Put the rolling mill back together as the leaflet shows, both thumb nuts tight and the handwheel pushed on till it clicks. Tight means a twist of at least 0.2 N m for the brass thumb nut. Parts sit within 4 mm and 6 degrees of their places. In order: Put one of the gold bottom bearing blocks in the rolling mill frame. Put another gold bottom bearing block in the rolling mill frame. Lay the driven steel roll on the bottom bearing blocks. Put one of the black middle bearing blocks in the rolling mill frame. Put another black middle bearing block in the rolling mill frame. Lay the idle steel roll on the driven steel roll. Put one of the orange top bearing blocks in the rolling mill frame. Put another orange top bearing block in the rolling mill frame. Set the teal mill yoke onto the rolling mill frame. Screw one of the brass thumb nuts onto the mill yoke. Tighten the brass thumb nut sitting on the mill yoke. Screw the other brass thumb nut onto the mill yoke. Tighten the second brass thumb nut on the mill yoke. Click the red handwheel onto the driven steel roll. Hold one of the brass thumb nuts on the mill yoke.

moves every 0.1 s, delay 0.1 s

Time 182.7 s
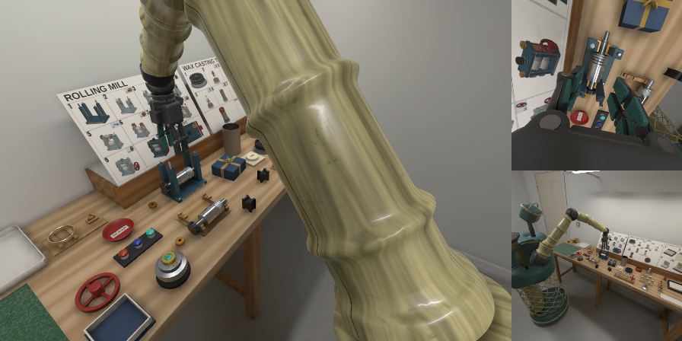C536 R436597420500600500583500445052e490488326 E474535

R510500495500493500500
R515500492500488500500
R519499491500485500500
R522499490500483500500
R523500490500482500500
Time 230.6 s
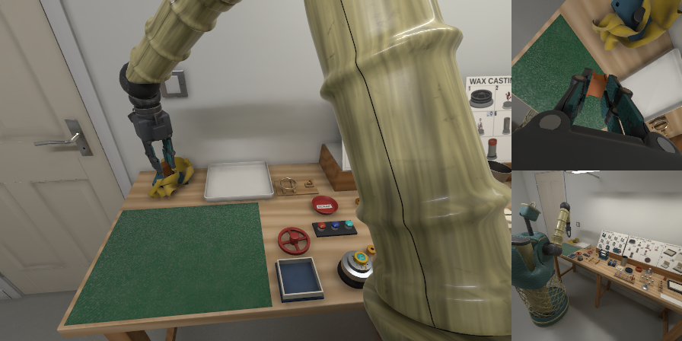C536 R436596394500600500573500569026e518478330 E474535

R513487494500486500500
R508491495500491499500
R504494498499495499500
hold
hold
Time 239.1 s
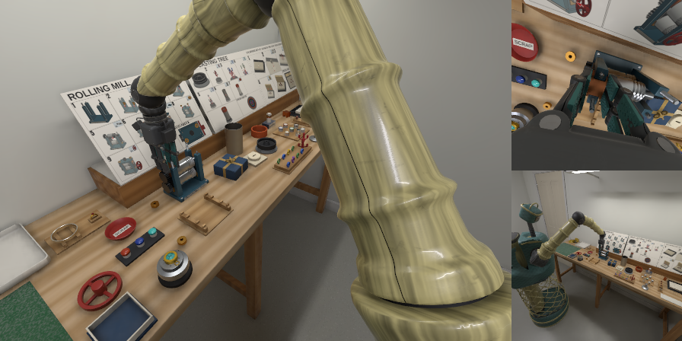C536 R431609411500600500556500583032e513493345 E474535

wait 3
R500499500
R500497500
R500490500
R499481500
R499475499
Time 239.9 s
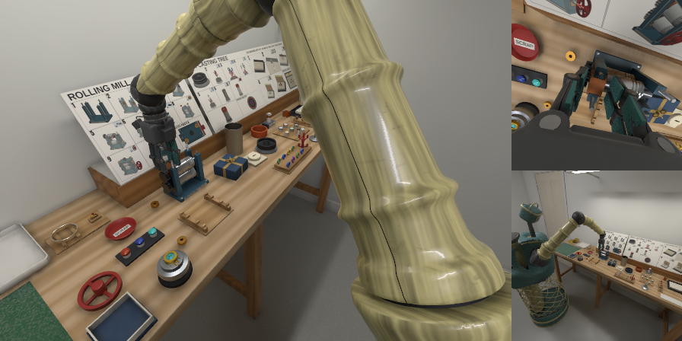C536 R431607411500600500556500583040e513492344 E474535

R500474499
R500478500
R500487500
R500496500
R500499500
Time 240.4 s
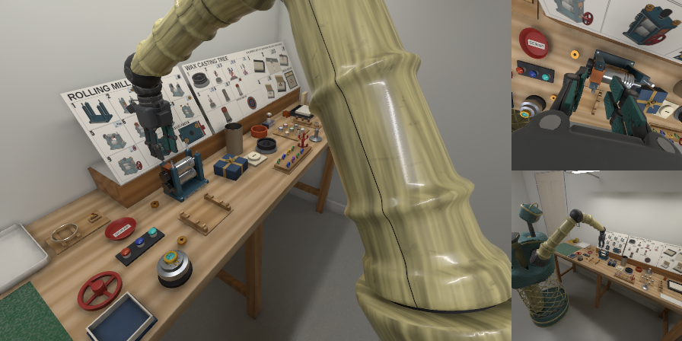C536 R430595411500600500556500583040e515488341 E474535

hold
hold
R501498499500501500506
R502496498500502500500
R505488495500503500500
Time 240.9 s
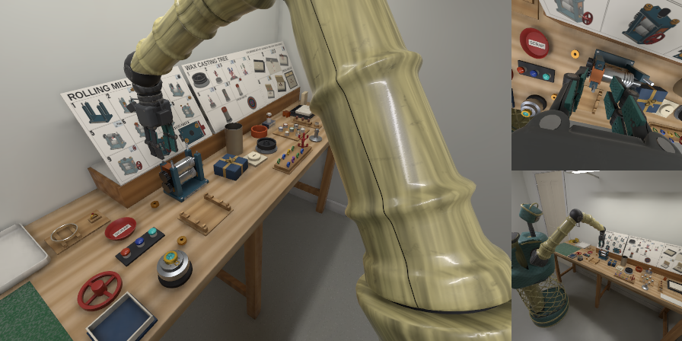C536 R431594411500600500557500582045e516488341 E474535

R507480493500505500500
R509477492500506500500
R509480492500506500500
R506487495500504500500
R503494498500502500500
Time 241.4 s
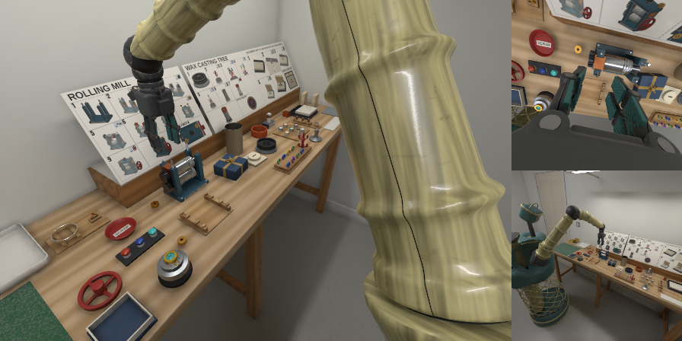C536 R435584407500600501564500577046e519481335 E474535

R500498499
hold
R500500500
hold
hold
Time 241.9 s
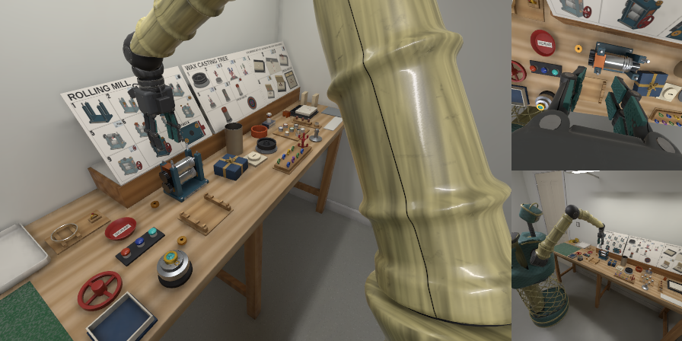C536 R435584407500600501565500576046e520480334 E474535

hold
R499499499 B500500497
B501500492
B502500484
B503500475
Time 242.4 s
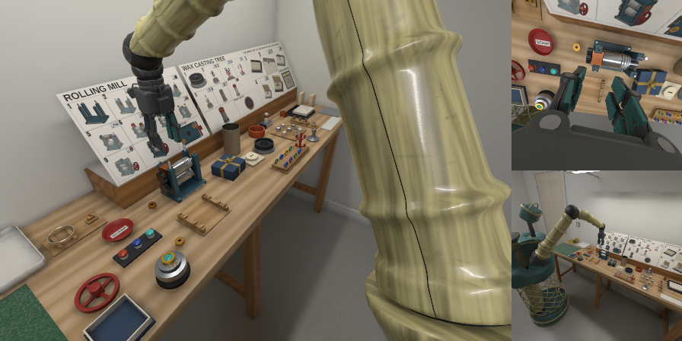C536 R435583407500600501565500576046e519480334 E474535

R501500500 B504500467
R501500500 B505500460
R501500500 B505500452
B506500445
R502499500 B507500439
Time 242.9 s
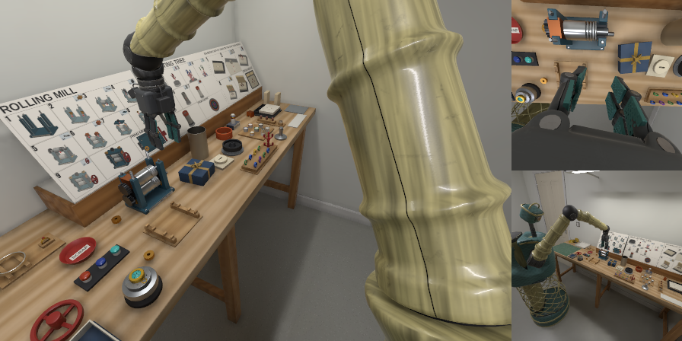C536 R436584407500600500565500576046e518480334 E474535

B508500434
B508499430
R500500500 B509499425
R501499500500501500500 B509499423
B509499421
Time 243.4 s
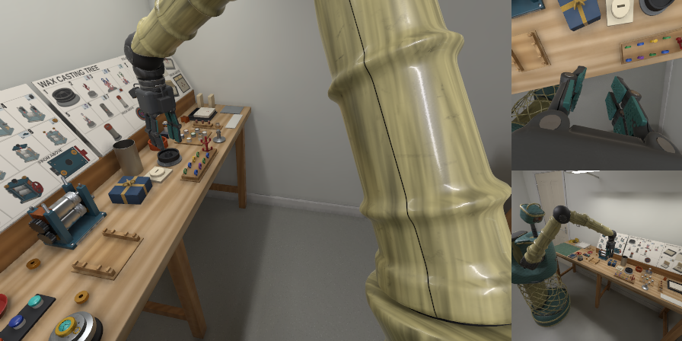C536 R436583407500600500565500576046e517480334 E474535

R500500499 B510499419
B510499419
B509499419
B509499421
B509499425
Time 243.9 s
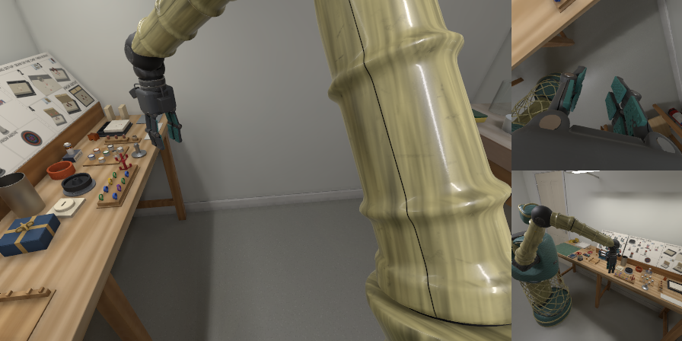C536 R436584407500600500566500575046e517480334 E474535

B508499428
B508499431
B508499437
R499499499 B507499442
R498500499 B506499448
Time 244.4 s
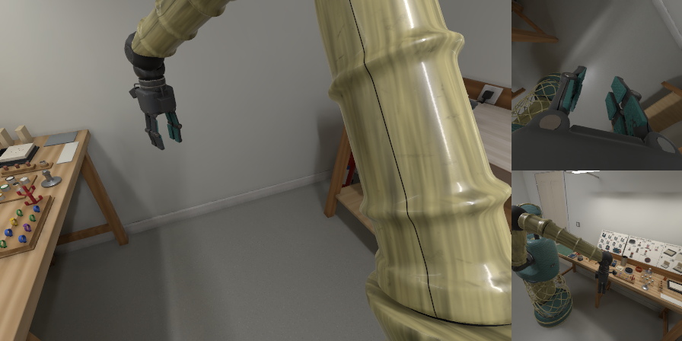C536 R436584407500600500566500575046e518480334 E474535

B505500456
B504500463
B503500470
R499500499 B502500479
R498499499500499500500 B501500487
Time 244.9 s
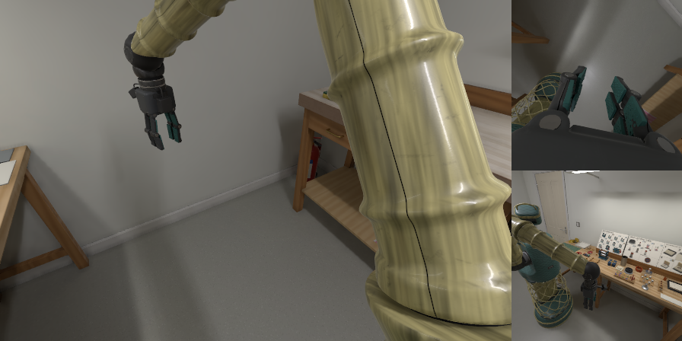C536 R436584407500600500566500575046e519480334 E474535

R497499499 B501500494
B505500499
B511500501
B519500501
B527500501
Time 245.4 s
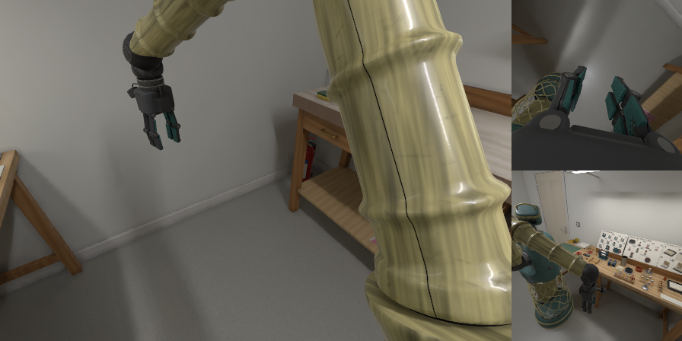C536 R435583407500600500565500576046e520480333 E474535

B533500501
B540500501
B547500501
B552500500
B556500500
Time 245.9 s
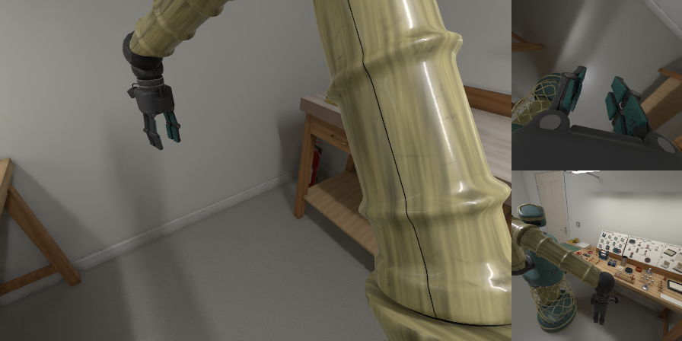C536 R435583407500600500565500576046e521480331 E474535

B560500500
B564500499
B565500499
B567500499
B568500499
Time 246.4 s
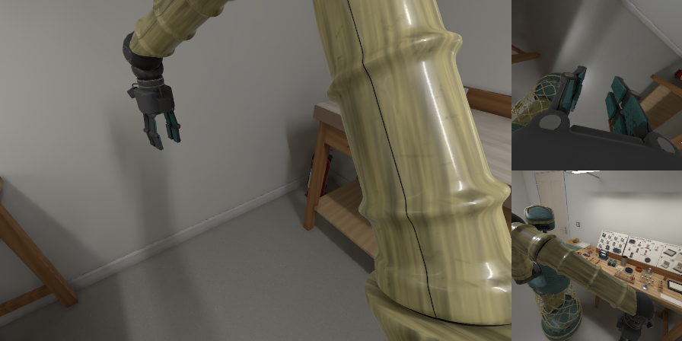C536 R435584407500600500565500576046e522480330 E474535

R500500500 B566500499
B565500499
B562500500
B559500500
B555500499
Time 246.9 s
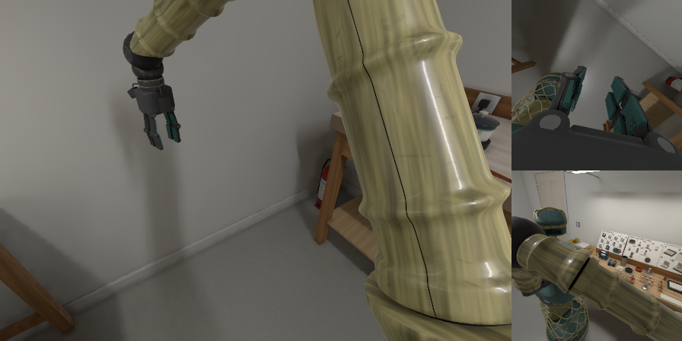C536 R435584407500600500565500576046e521480331 E474535

B550500499
B544500499
B538500500
B531500500
B524500500
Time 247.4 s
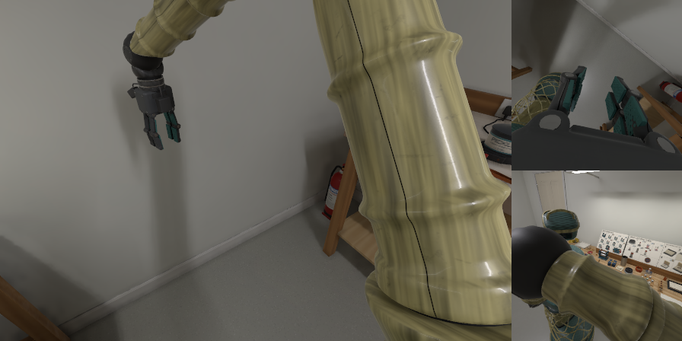C536 R435584407500600500565500576046e521480332 E474535

B517500500
B509500499
B502500501
B501500508
B502500517
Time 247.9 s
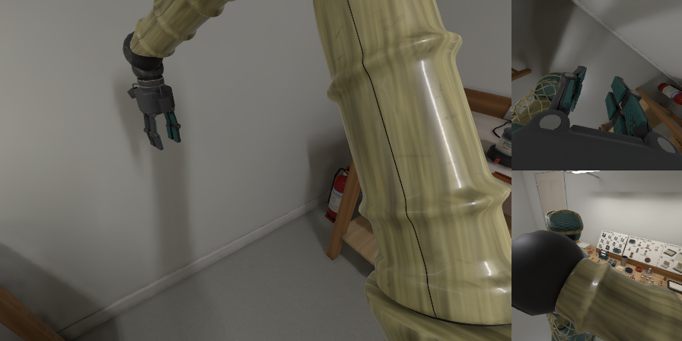C536 R435583407500600500565500576046e520480334 E474535

B503500527
R498501500 B504500536
R498499499 B505500544
B507500552
R498501499e501501502 B508500559
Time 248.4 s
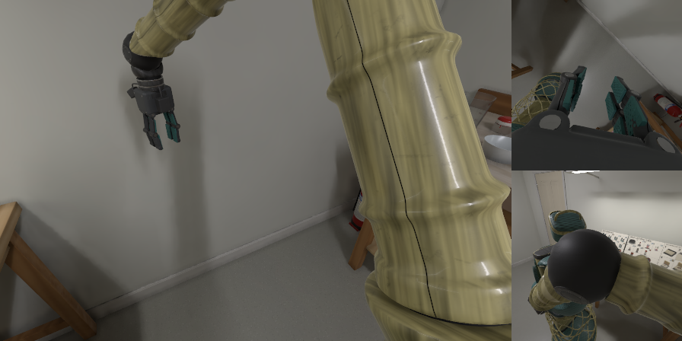C536 R435583407499600500565500576046e522480334 E474535

B509500566
B509501571
B510501575
B511501576
R499500500 B511501579
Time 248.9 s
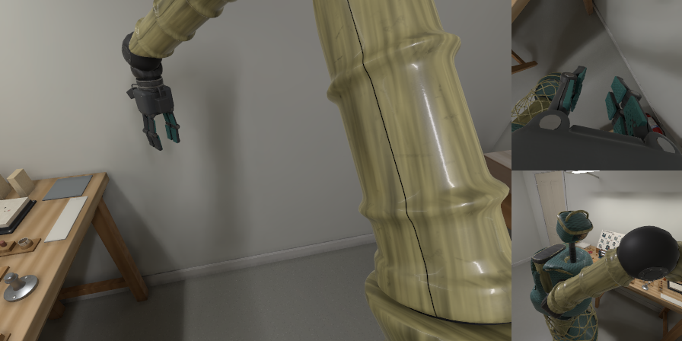C536 R435584406500600500565500576046e524481334 E474535

B511501579
B511501579
B510501578
R500499499 B510501575
B510501570
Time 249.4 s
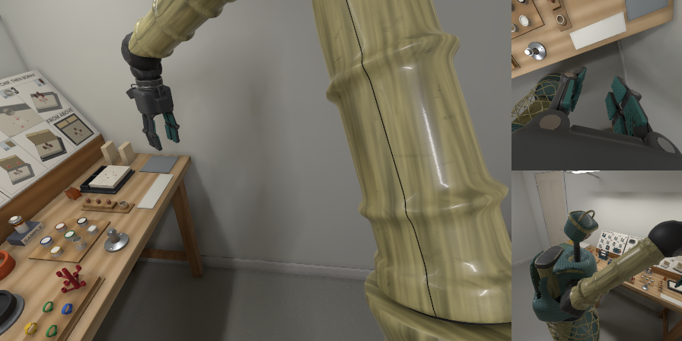C536 R434584406500600500565500576046e524481333 E474535

B509501567
B508501561
B508501554
R501499500500500500500 B507500546
R502500501 B505500538
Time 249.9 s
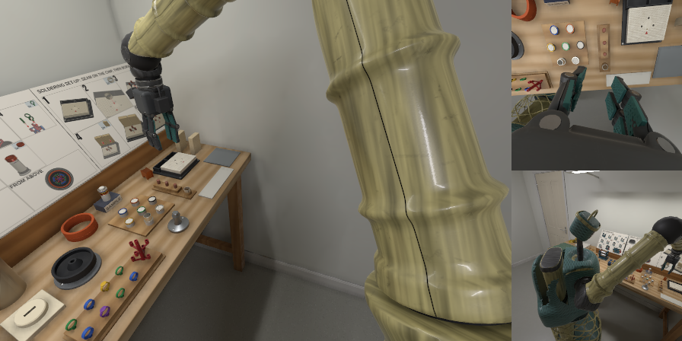C536 R434584406500600500565500576046e522481334 E474535

B504500531
B503500521
B501500511
R502500500
hold
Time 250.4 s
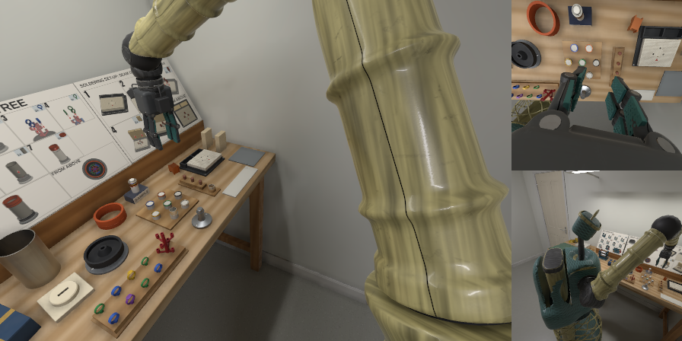C536 R435584407500600500565500576046e520481334 E474535

R501499500
hold
hold
hold
R499501502
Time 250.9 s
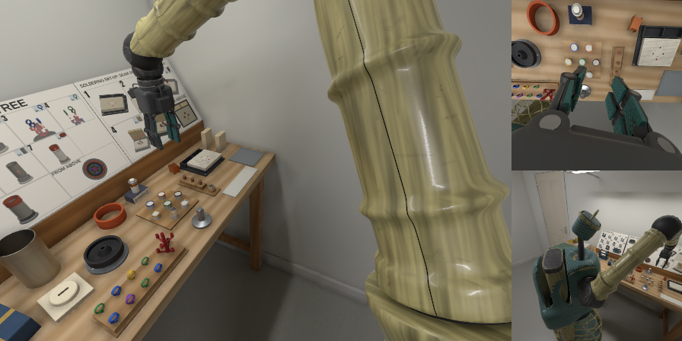C536 R435584407500600500565500576046e520481335 E474535

R497504507
R494510517
R490515527
R487520535
R485521538
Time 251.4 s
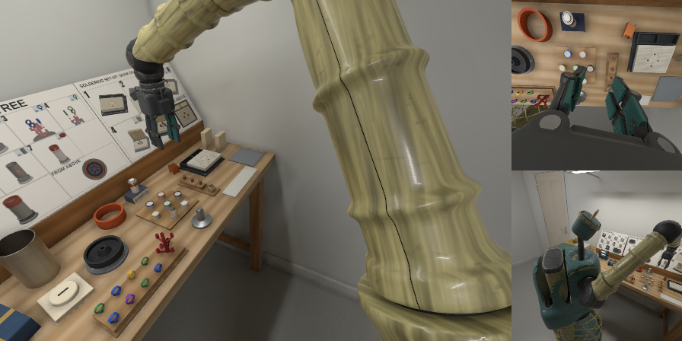C536 R432589416500600500565500576046e516486340 E474535

R486522539
R487522539
R486522539
R486523538
R487524532
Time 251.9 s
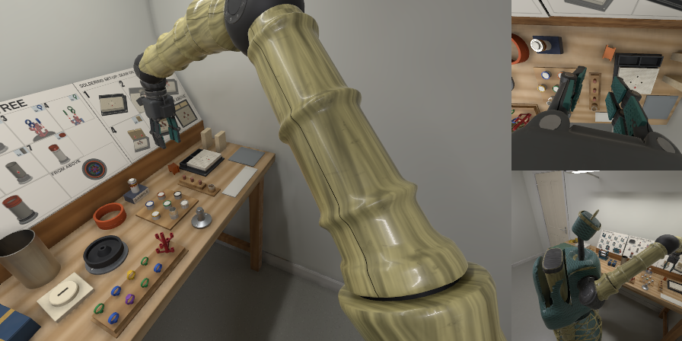C536 R424601438500600499565500576046e505506353 E474535

R489524524
R492525514
R496526506
R499525502
R499524501e500511506
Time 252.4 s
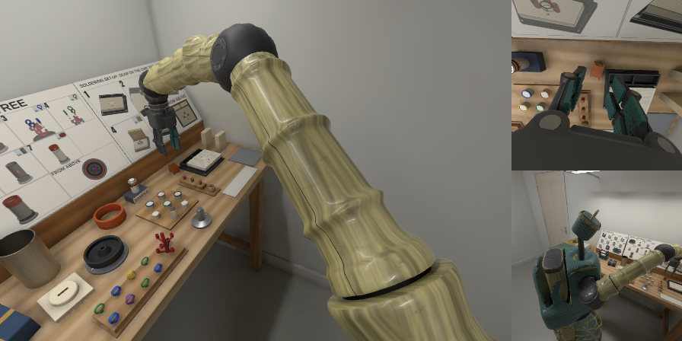C536 R420615447500600500565500576046e497523360 E474535

R498522501
R498520501
R499512500
R500505500
R500501500
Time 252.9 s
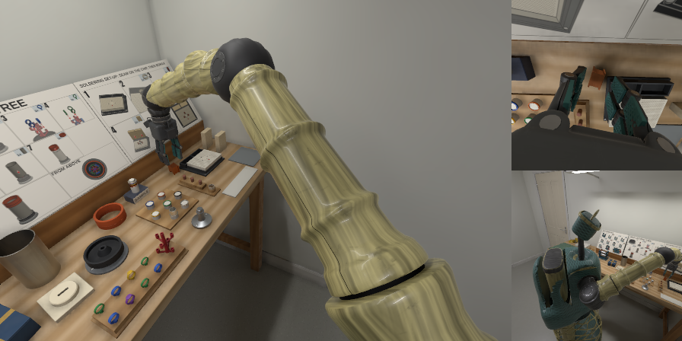C536 R420625447500600500565500576046e496528363 E474535

hold
hold
hold
R500501499500500500490
R500503499
R500508500
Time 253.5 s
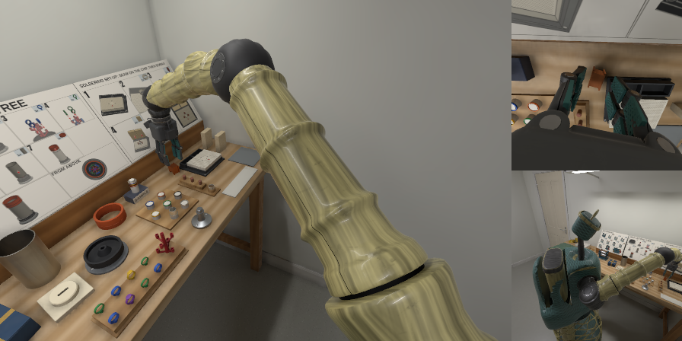C536 R419625447500600500565500576043e496529363 E474535

R500512500500501500500
R501515499
R501513499
R501508499
R500504499
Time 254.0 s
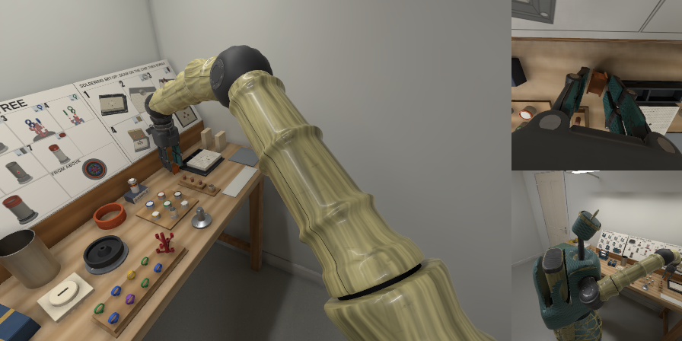C536 R420632447500600500566500575036e495531364 E474535

R500502499
hold
hold
R500499500500500500479
hold
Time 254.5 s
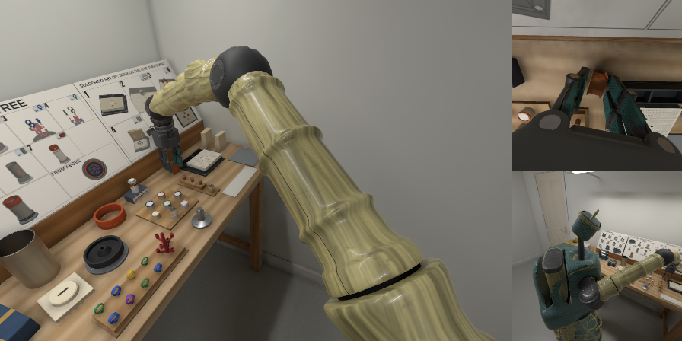C536 R420633447500600500566500575036e495531364 E474535

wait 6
R499501500
hold
hold
R500498499
R501493499
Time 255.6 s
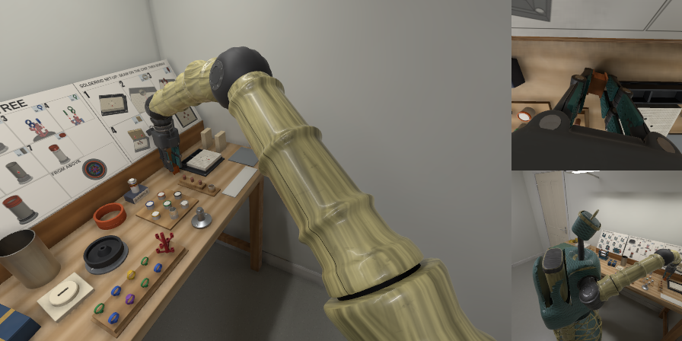C536 R420633447500600500566500575026e495532364 E474535

R502481498
R503470497
R504463494
R506461490
R509460482
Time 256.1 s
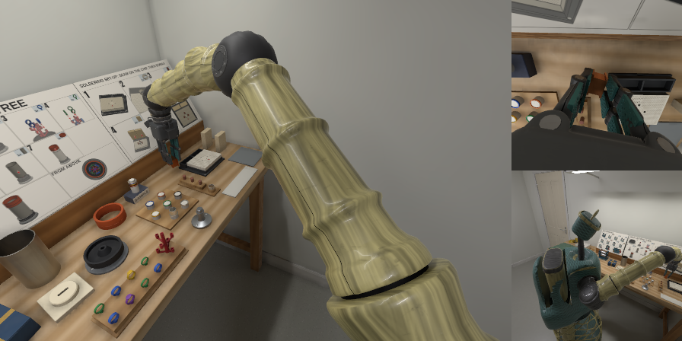C536 R421622445500600500566500575026e498524361 E474535

R511459475e518461484
R512459471e521460482
R514461470499501500500e521461480
R515466467499503499500e520462477
R515473464499505499500
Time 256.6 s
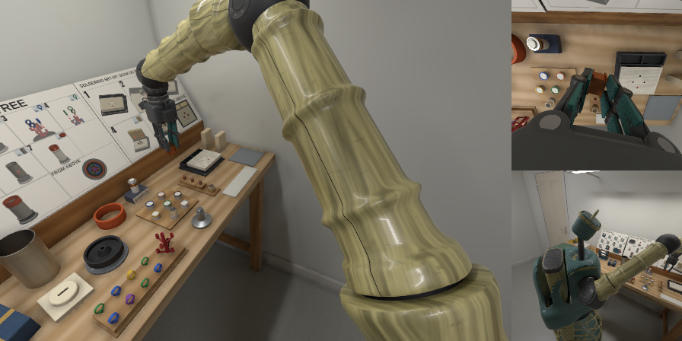C536 R427600432499600501566500575026e508502352 E474535

R516483458499509500500
R518491454500512500500
R520495451500513499500
R520496451499514499500
R519497452499514500500
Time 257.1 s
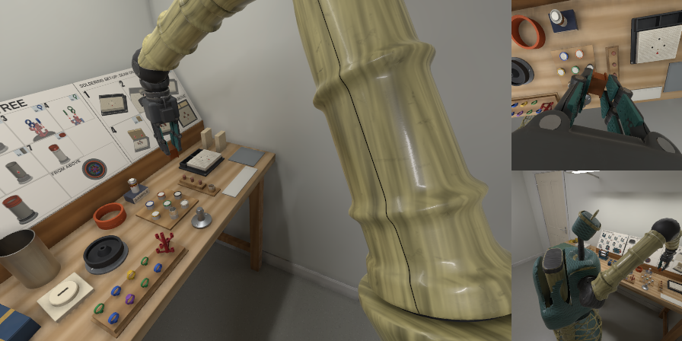C536 R437592409500600501578499562026e516482335 E474535

R520497454499514500500
R521496455499514500500e512476467
R520496456499513499500e512478467
R519497458499512499500
R516498463499511500500
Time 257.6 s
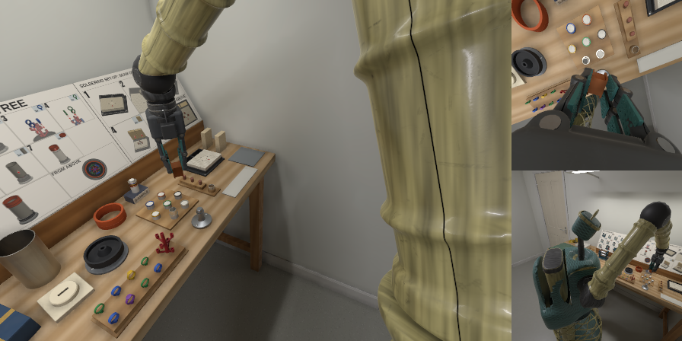C536 R448591384500600501592500539026e523468315 E474535

R511498474500508500500
R506499487500504499500
R502500495
R500500499499501500500
hold
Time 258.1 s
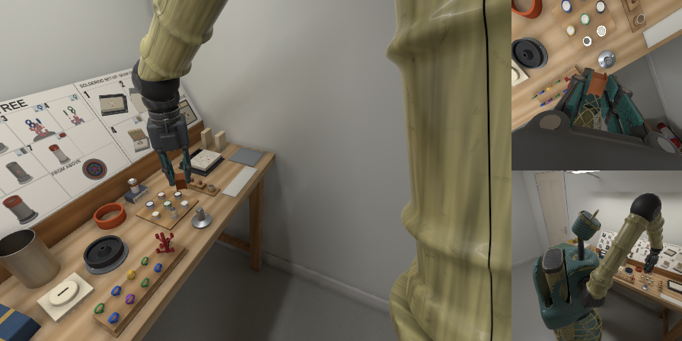C536 R453590372500600501596499528026e524462305 E474535

hold
B500500501
B500500506
B500500515
B500500526
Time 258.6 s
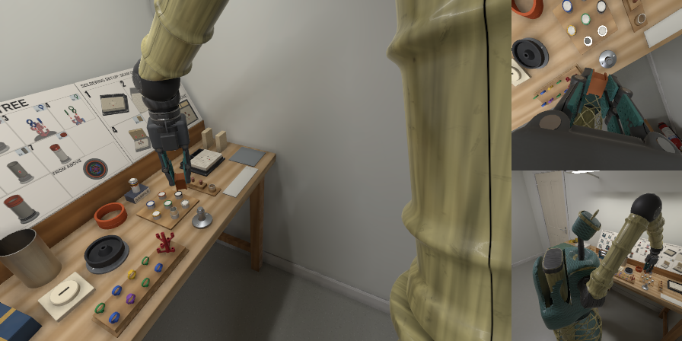C536 R453590372500600500596500527026e525462305 E474535

R498499499 B500500537
B500500546
B500500554
R499500499500499500500 B500500561
B500500568
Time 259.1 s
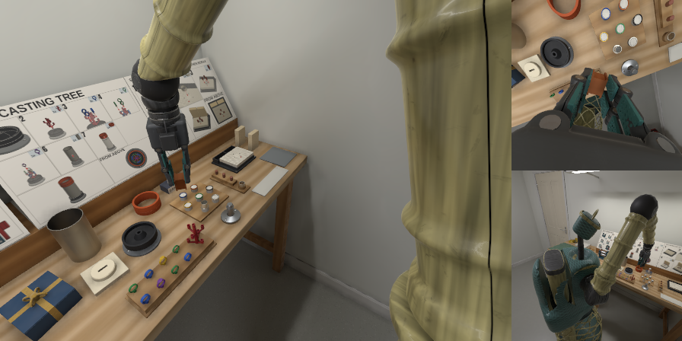C536 R453590372500600500596500527026e524462305 E474535

B500500573
R499499499 B500500576
B500500578
B500500578
B500500576
